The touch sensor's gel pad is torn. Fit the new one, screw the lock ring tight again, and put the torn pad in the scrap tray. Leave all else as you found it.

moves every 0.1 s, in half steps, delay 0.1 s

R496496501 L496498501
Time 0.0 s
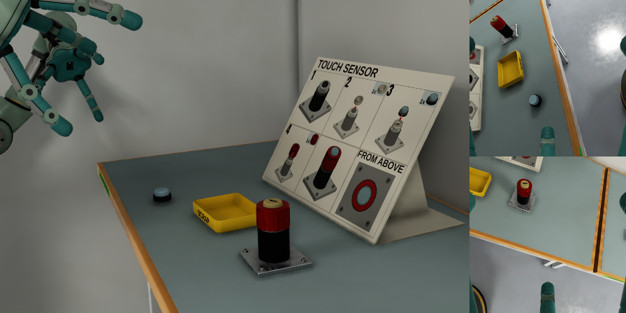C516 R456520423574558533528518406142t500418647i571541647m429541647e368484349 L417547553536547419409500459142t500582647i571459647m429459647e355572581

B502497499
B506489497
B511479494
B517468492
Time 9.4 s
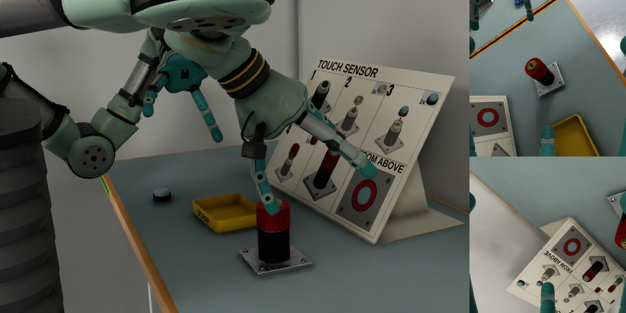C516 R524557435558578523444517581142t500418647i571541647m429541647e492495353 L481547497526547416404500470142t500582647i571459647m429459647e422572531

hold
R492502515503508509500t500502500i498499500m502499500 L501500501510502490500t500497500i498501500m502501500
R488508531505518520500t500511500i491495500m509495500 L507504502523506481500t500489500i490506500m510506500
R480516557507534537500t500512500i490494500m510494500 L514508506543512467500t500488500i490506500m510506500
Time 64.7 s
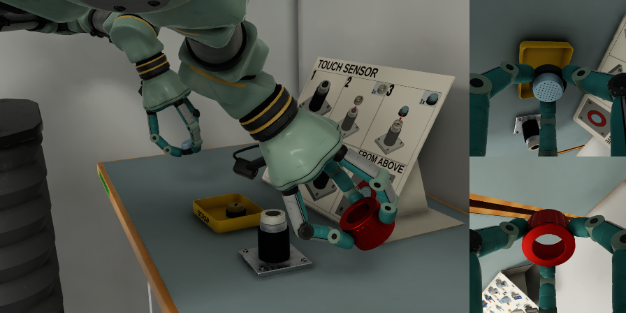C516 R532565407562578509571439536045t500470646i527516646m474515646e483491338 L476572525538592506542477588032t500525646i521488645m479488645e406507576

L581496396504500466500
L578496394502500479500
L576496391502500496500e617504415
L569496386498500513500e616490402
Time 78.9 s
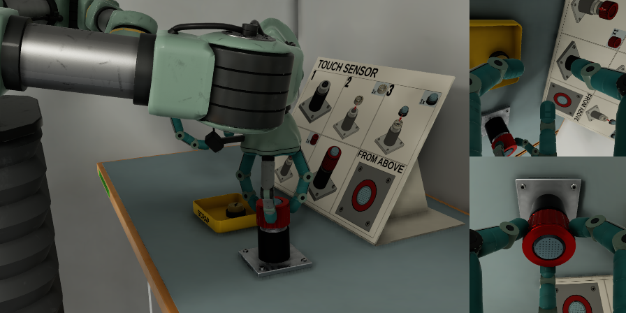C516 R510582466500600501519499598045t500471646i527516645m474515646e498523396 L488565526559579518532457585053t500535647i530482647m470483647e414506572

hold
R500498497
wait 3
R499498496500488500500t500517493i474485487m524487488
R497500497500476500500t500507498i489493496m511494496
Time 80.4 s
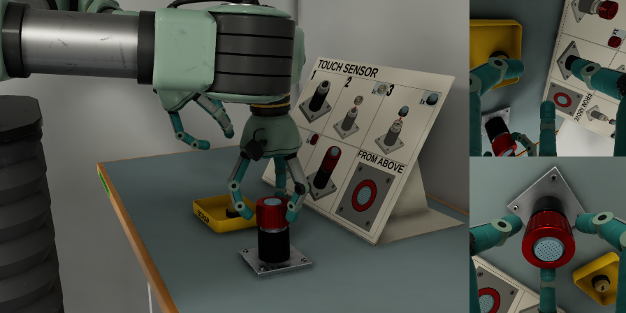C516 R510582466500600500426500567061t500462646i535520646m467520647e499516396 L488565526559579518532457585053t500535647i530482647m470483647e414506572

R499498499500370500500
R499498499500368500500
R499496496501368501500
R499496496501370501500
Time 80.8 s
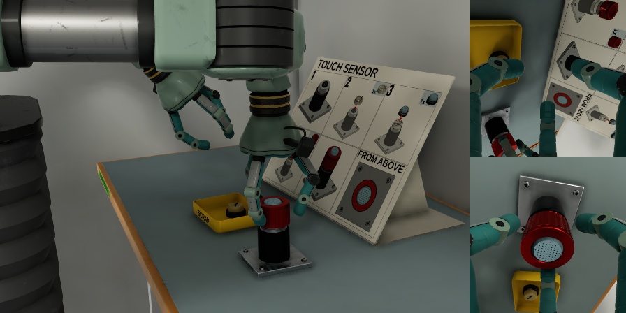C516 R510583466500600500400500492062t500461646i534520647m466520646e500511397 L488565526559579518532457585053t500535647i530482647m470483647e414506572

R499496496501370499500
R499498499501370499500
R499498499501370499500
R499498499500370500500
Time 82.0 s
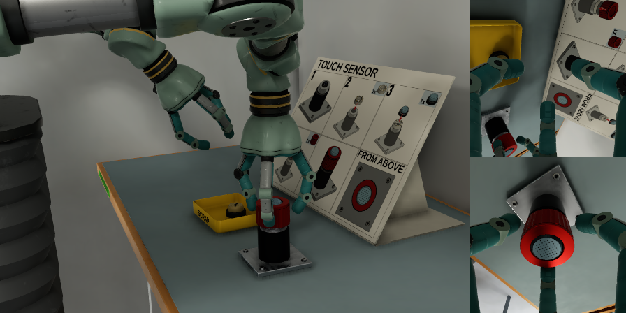C516 R510583466500600500580500441062t500461646i534520647m466520646e499499400 L488565526559579518532457585053t500535647i530482647m470483647e414506572

R500496497500370500500
R499498496500376500500
R499498499500414500500
R499498499500456500500
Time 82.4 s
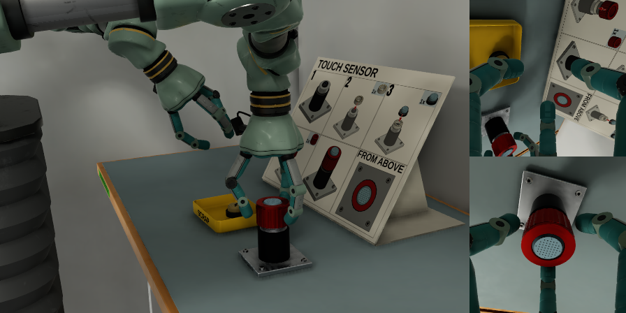C516 R510582466500600500599500514062t500461646i534520647m466520646e499497401 L488565526559579518532457585053t500535647i530482647m470483647e414506572

hold
hold
hold
R497496497501510499500t500503501i497498500m503498500
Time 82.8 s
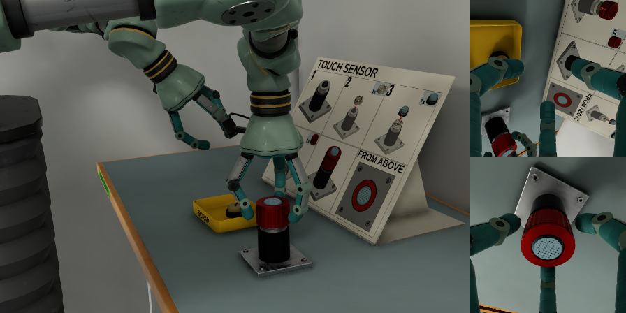C516 R510583466500600500597500525062t500461646i534520647m466520646e499496401 L488565526559579518532457585053t500535647i530482647m470483647e414506572

R497494497501520499500t500511501i491494500m509494500
R497494497500526500500t500505499i492495498m508495498
R497496497500526500500t500502500i498499500m502499500
R499498499500532500500t500503499i497499499m501499500
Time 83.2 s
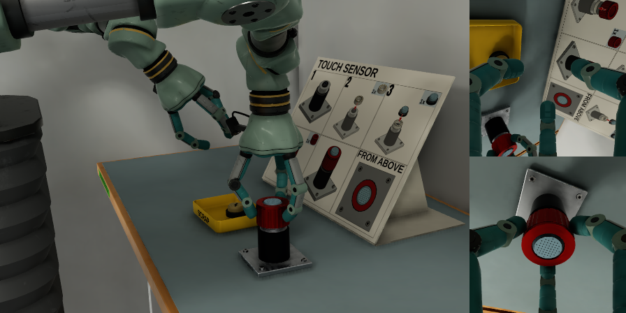C516 R510582466500600500599500514049t500467647i529516646m472516646e499496401 L488565526559579518532457585053t500535647i530482647m470483647e414506572

R497498497500542500500t500513497i486492495m513492496
R497498497500572500500t500522492i475486489m524486489
R499498496500602500500t500525489i470483484m529483484
R500498497500624500500t500524490m528483485
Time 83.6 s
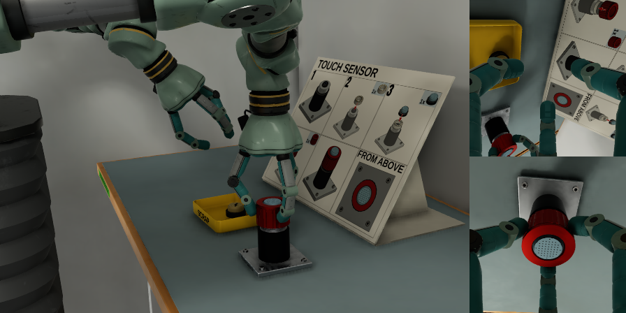C516 R510582466500600500598500481045t500470646i528515646m474516646e499497401 L488565526559579518532457585053t500535647i530482647m470483647e414506572

R500496497500632500500t500523490
R500496497500634500500
R499496496501634499500e503526494
R499496496501634499500
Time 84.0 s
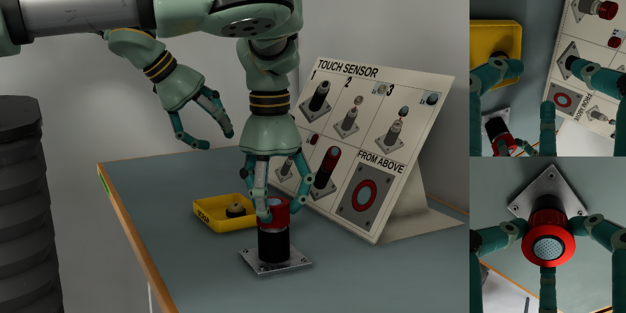C516 R510582466500600500555500416045t500470646i528514646m474515646e499500400 L488565526559579518532457585053t500535647i530482647m470483647e414506572

R499496496500636500500i470485485
R499496496501636501500
R499498496500636500500
R499496496500634500500
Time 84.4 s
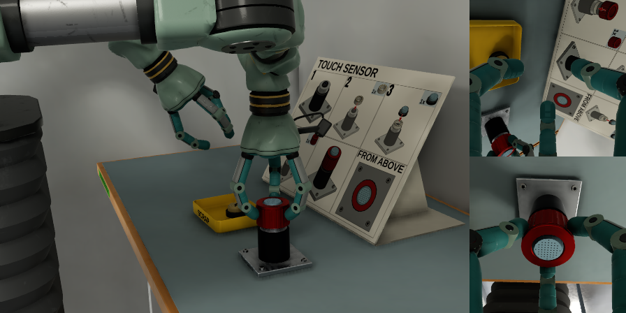C516 R510582466500600501474501403045t500470646i527515646m474515646e500504399 L488565526559579518532457585053t500535647i530482647m470483647e414506572

R499496496500634500500
R499496496500636500500
R499496496500636500500
R499498496501636501500i471485485m529485485
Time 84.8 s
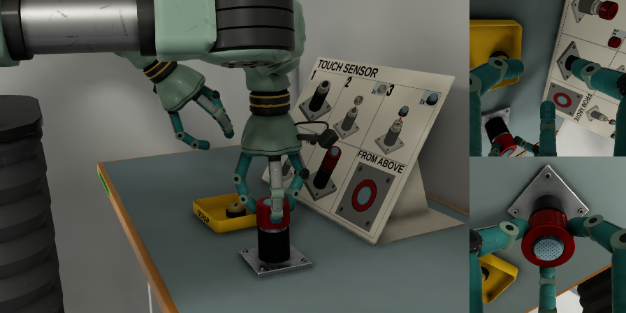C516 R510582466500600500411500454045t500470646i527515646m473515646e500508398 L488565526559579518532457585053t500535647i530482647m470483647e414506572

R499496496501634501500
R497496494500634500500
R496496496500634500500
R497498497500636500500
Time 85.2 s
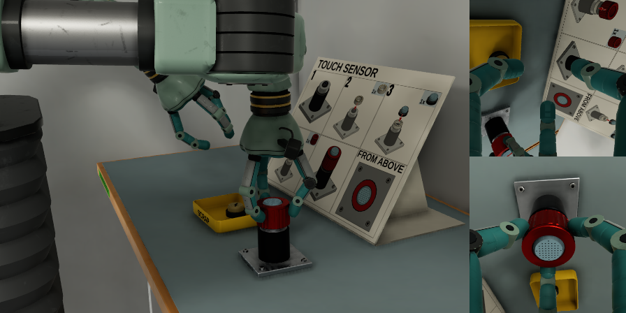C516 R510582466500600500406500535045t500470646i527515646m473516646e500512397 L488565526559579518532457585053t500535647i530482647m470483647e414506572

R497496497500636500500
R497496497500636500500
R497496497500634500500
R497498497501634501500
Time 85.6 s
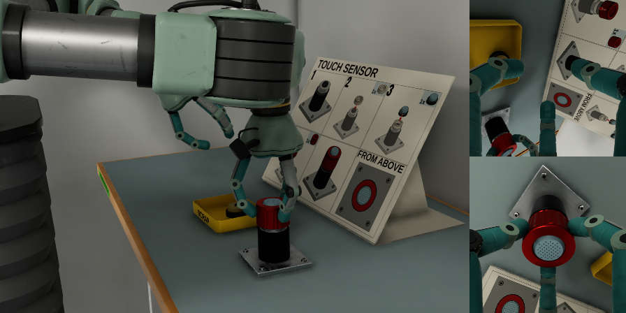C516 R510583466500600500463500593045t500471646i527515646m474516646e499517396 L488565526559579518532457585053t500535647i530482647m470483647e414506572

R497496497501626501500
R497496497500588500500
R497496497500544500500
hold
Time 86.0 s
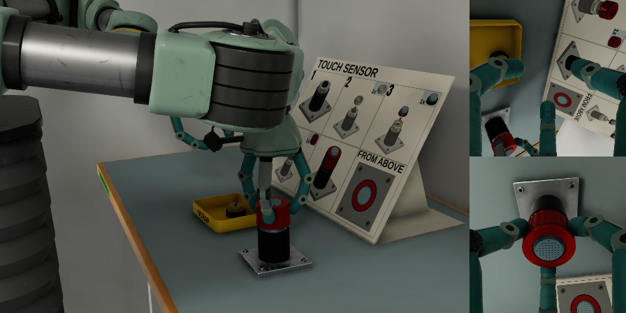C516 R510583466500600500530500596045t500471646i527515646m474516646e498523396 L488565526559579518532457585053t500535647i530482647m470483647e414506572

Rt500522491i471486485m528485485
R499496499500500500500
hold
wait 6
R497496500500490500500t500511496i485493494m515492494
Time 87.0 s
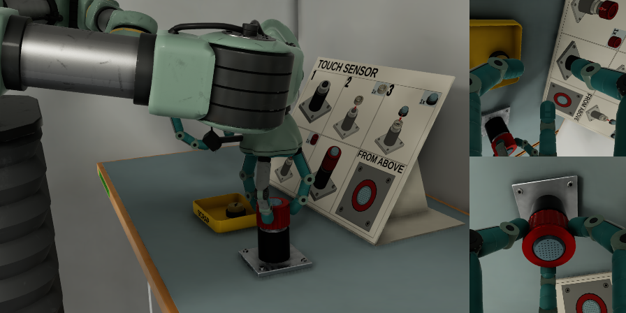C516 R510583466500600500532500595045t500471646i527516646m474516646e498523396 L488565526559579518532457585053t500535647i530482647m470483647e414506572

R497496500500476500500t500501500i499500500m501500500
R499496499500458500500t500499500i501500500m499501500
R499496499500442500500t500498500i502501500m499502500
R499496499500416500500t500497500i503501500m498502500
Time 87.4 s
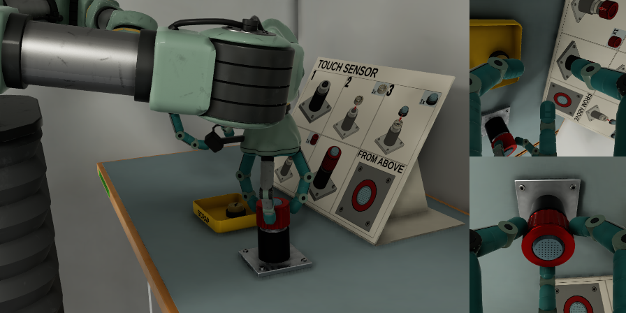C516 R510582466500600500515500599049t500468646i528517646m471516646e498522396 L488565526559579518532457585053t500535647i530482647m470483647e414506572

R499498499500390500500t500494500i506503500m495503500
R499498499501372499500t500493500i505503500
R497498497501366499500t500495500
R497496497500366500500
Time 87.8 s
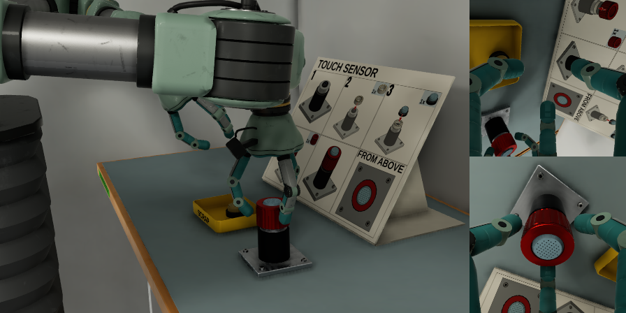C516 R510582467500600500450500587060t500462646i533519646m467519646e499518397 L488565526559579518532457585053t500535647i530482647m470483647e414506572

R497496497500366500500
R497498497500366500500
R500498497501366499500
R497498497501366499500
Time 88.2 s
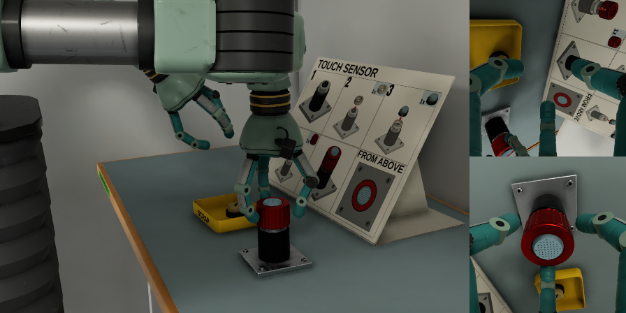C516 R510582466500600500402500522062t500461646i534520646m466520646e500512397 L488565526559579518532457585053t500535647i530482647m470483647e414506572

R499496499501366499500
R497498497499366499500
R500496497499366499500
R497498497500366500500
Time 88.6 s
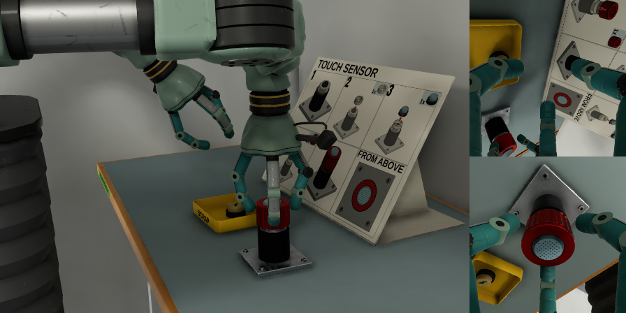C516 R510582466500600500418500442062t500461646i534520646m466520646e500507398 L488565526559579518532457585053t500535647i530482647m470483647e414506572

R499496499500366500500
R497498497500366500500
R500496497501366499500
R497496497500366500500
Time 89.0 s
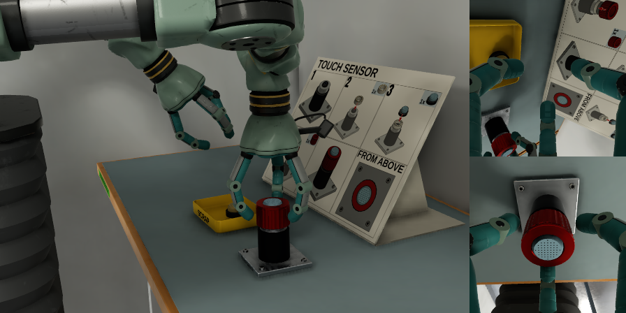C516 R510582466500600500487500401062t500461646i534520646m466520646e499503399 L488565526559579518532457585053t500535647i530482647m470483647e414506572

R497498497500366500500
R497498497500366500500
R499498499500366500500
R500496497500366500500
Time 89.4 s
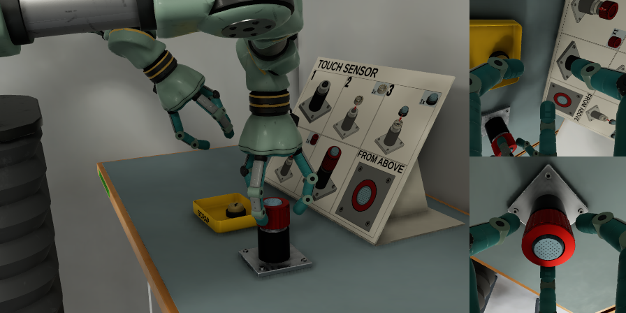C516 R510582466500600500565500424062t500461646i534520646m466520646e499500400 L488565526559579518532457585053t500535647i530482647m470483647e414506572

R499496499500366500500
R499498496500366500500
R497498497500372500500
R499498499501410499500
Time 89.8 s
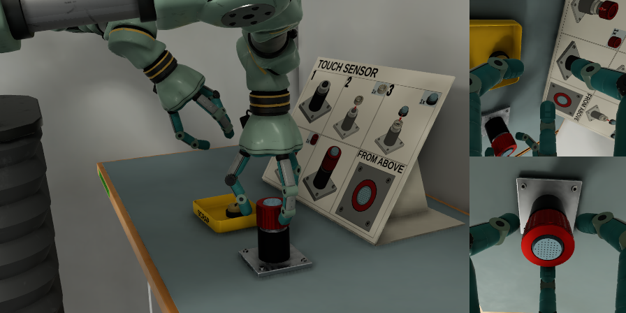C516 R510582466500600500600500496062t500461646i534520646m466520646e499497401 L488565526559579518532457585053t500535647i530482647m470483647e414506572

hold
hold
R499496496
hold
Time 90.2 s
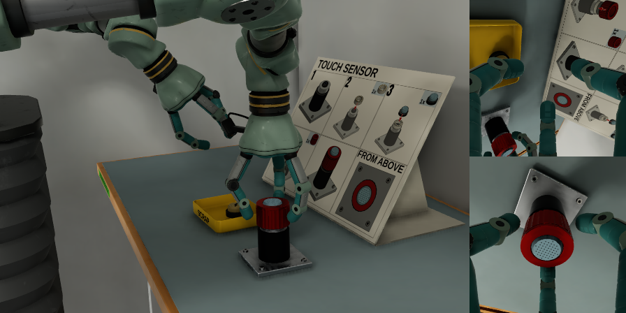C516 R510582467500600500597499525062t500461646i534520646m466520646e499496402 L488565526559579518532457585053t500535647i530482647m470483647e414506572

Rt500504500i497498500m503498500
R497498497500510500500t500511500i491494500m509495500
R497498497500520500500t500506499i493495499m508496499
R499498499500524500500t500502500i499499500m502499500
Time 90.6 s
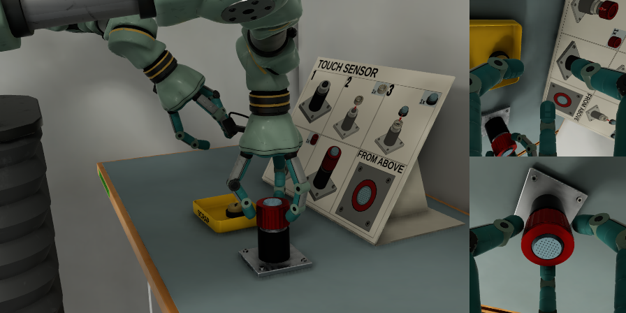C516 R510582466500600500598499522051t500467646i529517646m471517646e499496401 L488565526559579518532457585053t500535647i530482647m470483647e414506572

R499498499500526500500t500503499i497499499m503498499
R499498499500530500500t500513497i485493495m514491495
R497498497500542500500t500522492i474486488m524485488
R497498497501572501500t500524490i471483485m528482485
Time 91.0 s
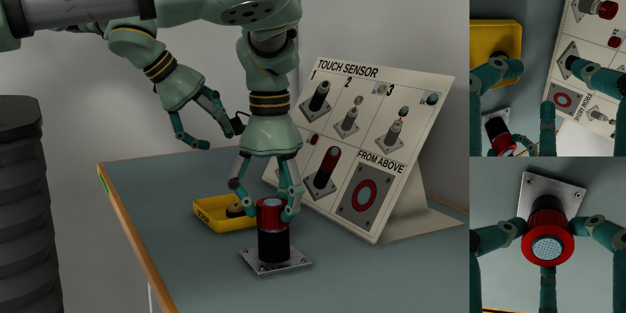C516 R510582466500600500600500505046t500469646i527516646m473516646e499496402 L488565526559579518532457585053t500535647i530482647m470483647e414506572

R499496499501602501500
R499496499500624500500
R499496499500632500500e503526497
R499496499500634500500i473483486
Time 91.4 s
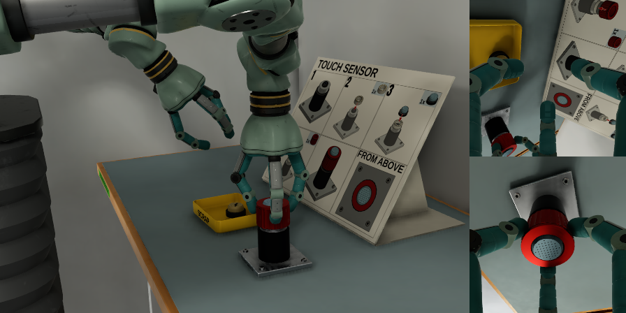C516 R510582466500600500584500446045t500470646i526516646m474515646e499498401 L488565526559579518532457585053t500535647i530482647m470483647e414506572

R499496499500634500500
R499496499500634500500
R497496497500636500500
R499496499500636500500
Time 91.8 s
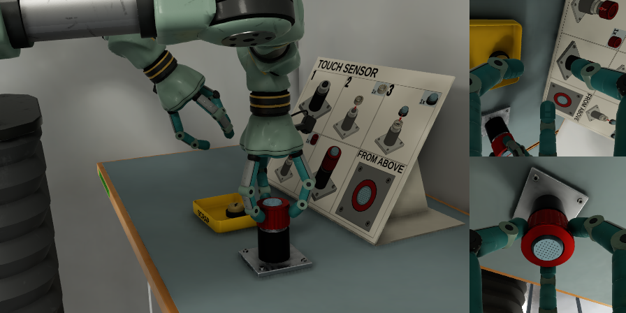C516 R510583466500600500516500401045t500470646i527516646m474515646e499502400 L488565526559579518532457585053t500535647i530482647m470483647e414506572

R499496499500636500500
R499496499500634500500
R497496497500634500500
R497496497500634500500
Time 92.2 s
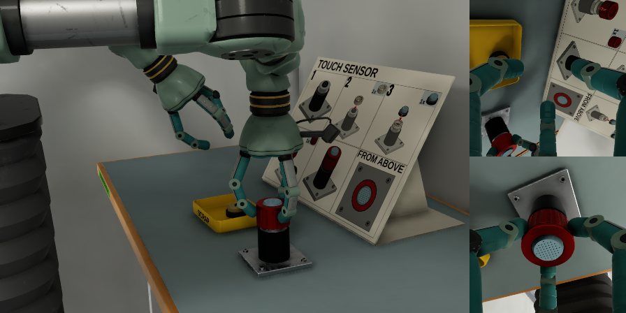C516 R510583466500600500438500422045t500470646i527515646m474516646e500505399 L488565526559579518532457585053t500535647i530482647m470483647e414506572

R497496497500636500500
R497498497500636500500
R497496497500636500500
R497496497500634500500
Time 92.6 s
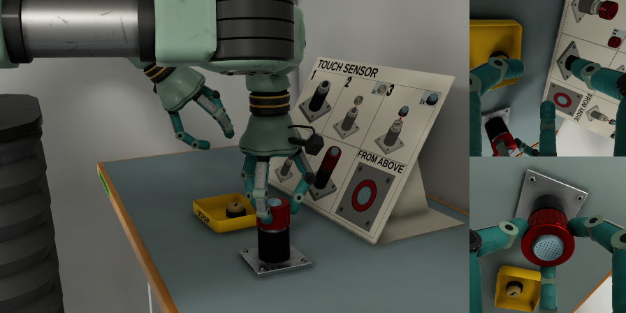C516 R510583466500600500400500494045t500470646i527515646m474515646e500510398 L488565526559579518532457585053t500535647i530482647m470483647e414506572

R497496497501634501500
R497496497501634501500
R497496497500636500500i473482485m526483486
R497498497500636500500
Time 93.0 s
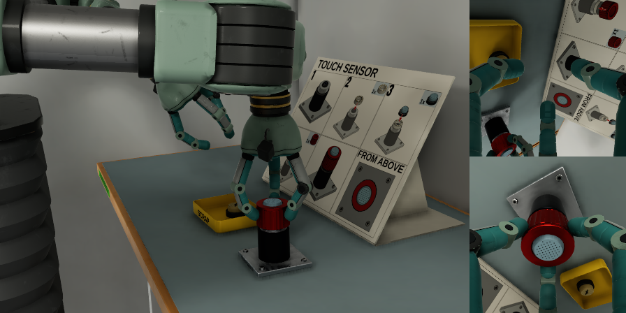C516 R510583466500600500428500569045t500470646i527515646m474515646e499514397 L488565526559579518532457585053t500535647i530482647m470483647e414506572

R497496497500636500500
R497496497500634500500
R497496497500626500500
R497496497500588500500
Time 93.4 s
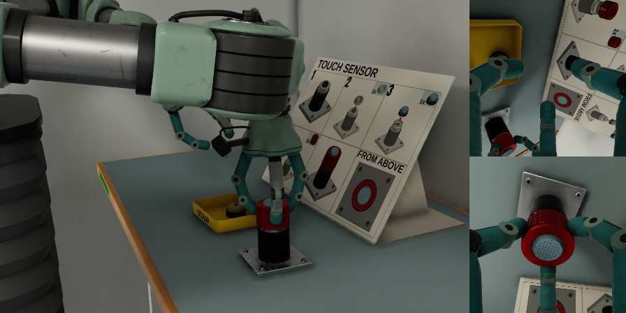C516 R510583466500600500503500600045t500470646i527515646m474515646e499520396 L488565526559579518532457585053t500535647i530482647m470483647e414506572

hold
hold
R497496497501502499500
hold
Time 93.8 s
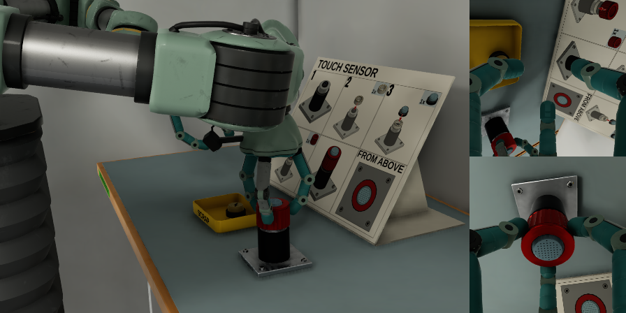C516 R510583466500600500531500595045t500470646i527515646m474515646e498523396 L488565526559579518532457585053t500535647i530482647m470483647e414506572

hold
R497496497500490500500t500518493i479486490m520486490
R497496497500476500500t500506498i493495498m507495498
R497496497500458500500t500499500i501500500m500501500
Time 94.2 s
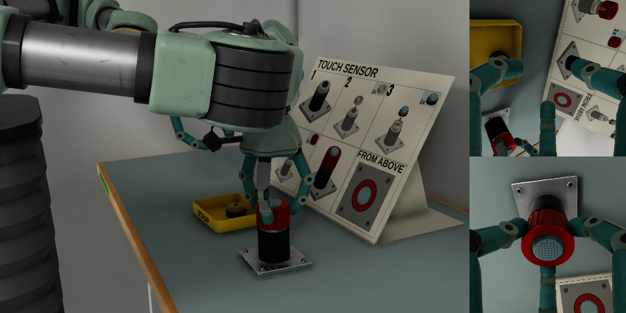C516 R510583466500600500529500596045t500469646i527516646m474515646e498523396 L488565526559579518532457585053t500535647i530482647m470483647e414506572

R497496497500442500500t500498500i502500500m499501500
R497498497500414500500t500497500i503501500m498502500
R499498499500390500500t500496500i504501500m498502500
R499498499500374500500t500494500i505503500m495503500
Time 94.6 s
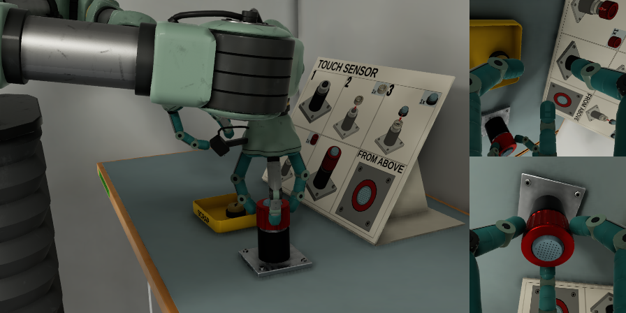C516 R510583466500600500488500599051t500466646i529517646m471517646e499520396 L488565526559579518532457585053t500535647i530482647m470483647e414506572

R499498499500368500500
R499496499500366500500
R500496497500364500500
R499496496501366499500
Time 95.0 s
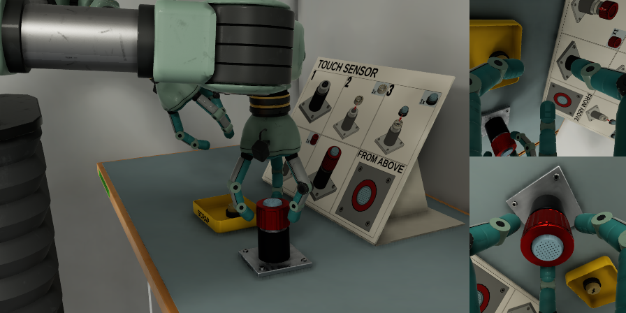C516 R510583466500600500419500559062t500461646i533519646m466519646e499515397 L488565526559579518532457585053t500535647i530482647m470483647e414506572

R499498496501366499500
R497498497500366500500
R499496499500366500500
R499496499500366500500
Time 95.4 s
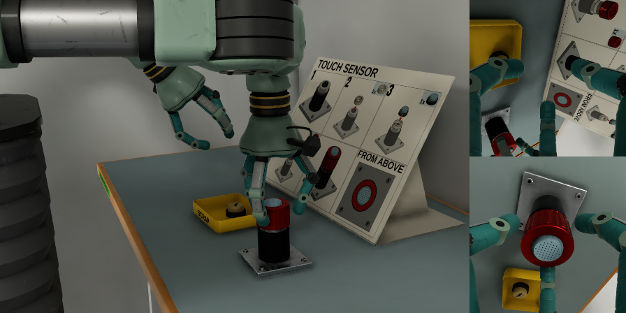C516 R510583466500600500402500480062t500461646i534519646m466520646e500509397 L488565526559579518532457585053t500535647i530482647m470483647e414506572

R499496499501366499500
R497498497501364499500
R497498497500364500500
R497498497500366500500
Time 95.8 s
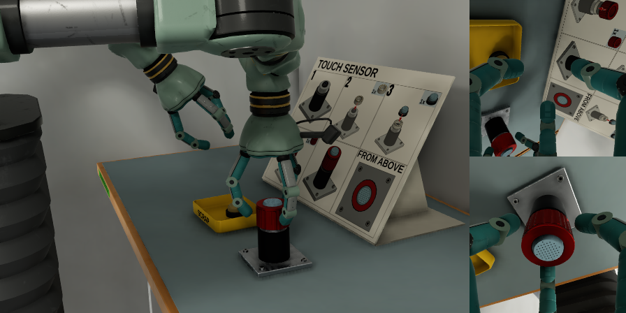C516 R510583466500600501449501414062t500461646i534519646m466520646e500505398 L488565526559579518532457585053t500535647i530482647m470483647e414506572

R499498499500366500500
R499496499501366499500
R499496499501366499500
R499496496501366499500
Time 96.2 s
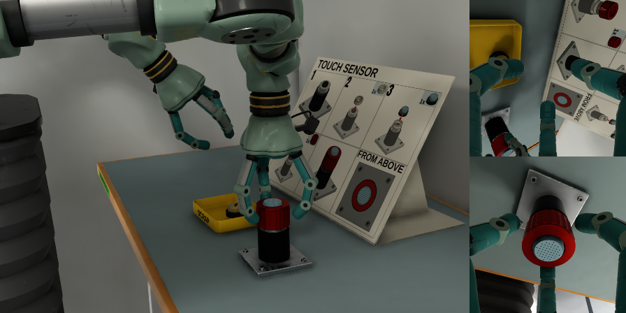C516 R510583467500600500529500404062t500461646i534519646m466520646e499501400 L488565526559579518532457585053t500535647i530482647m470483647e414506572

R499498496500366500500
R499498496500366500500
R499498499500366500500
R499498499500366500500
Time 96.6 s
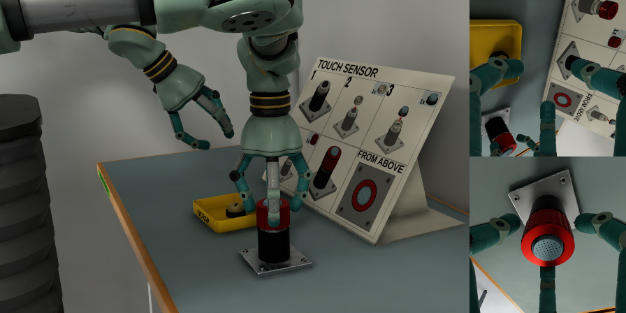C516 R510583466500600500590500457062t500461646i534519646m466520646e499498401 L488565526559579518532457585053t500535647i530482647m470483647e414506572

R499498499500372500500
R497496497501412499500
R497496497501456499500
hold
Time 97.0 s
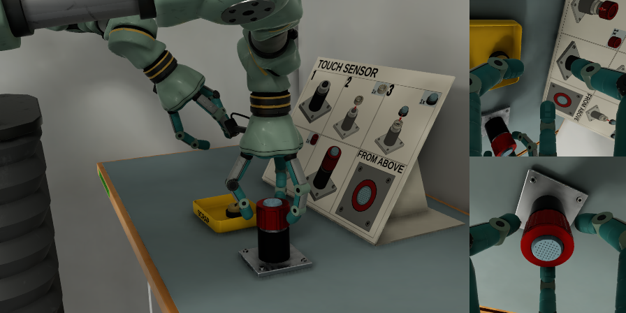C516 R510583466500600501597500523062t500461646i534519646m466520646e499496402 L488565526559579518532457585053t500535647i530482647m470483647e414506572

hold
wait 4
R497500497
hold
hold
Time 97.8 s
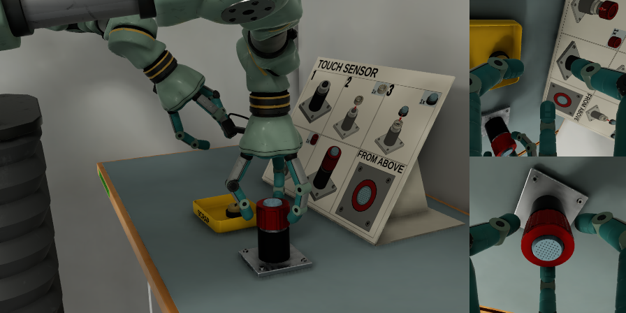C516 R510583466500600501597500526062t500461646i534519646m466520646e499496402 L488565526559579518532457585053t500535647i530482647m470483647e414506572

hold
R499496496500510500500t500503500i497499500m503498500
R499496496500518500500t500511500i491495500m509495500
R497496497500524500500t500505499i493496499m508496498
R499498499500526500500t500501500i499499500m502499500
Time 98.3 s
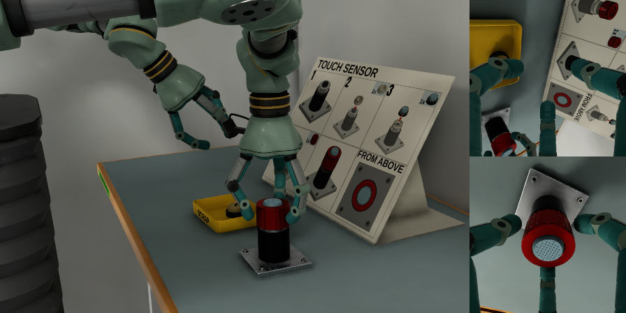C516 R510583466500600500598500521056t500464646i531518646m469518646e499496401 L488565526559579518532457585053t500535647i530482647m470483647e414506572

R499498499500532500500t500500501i499500500m501500500
R499498499500542500500t500510498i488493497m512493497
R497498497500572500500t500520493i477487490m523486490
R497498497500602500500t500524490i471484485m529482485
